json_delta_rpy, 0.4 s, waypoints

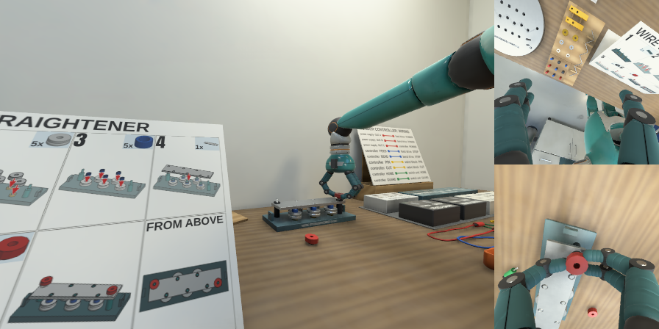R 383 -657 69, -1 0 -100, -100 8 1, 19, tips 0 -20 129, 12 16 130, -12 16 130. L 487 284 377, 0 0 -100, 0 -100 0, 126, tips 0 75 145, 12 -74 147, -12 -74 147. Base. Head -41 2. Camera 175 -60 202, 75 -66 -4, -66 -75 0

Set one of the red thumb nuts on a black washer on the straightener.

{"right": {"position": {"x": 1.4, "y": 0.1, "z": -0.9}, "rotation": {"roll": 0.5, "pitch": 0.2, "yaw": 36.3}, "grip": 0.22, "thumb": {"thumb_x": 0.0, "thumb_y": -5.0, "thumb_z": 0.5}, "index": {"index_x": 0.0, "index_y": 5.1, "index_z": 0.5}, "middle": {"middle_x": 0.0, "middle_y": 4.7, "middle_z": 0.2}}, "left": {"position": {"x": 0.3, "y": -0.3, "z": 0.0}}, "base": {"forward": 0.0, "left": -0.1, "turn_left": 0.0}, "head": {"pan": 0.1, "tilt": 0.0}}
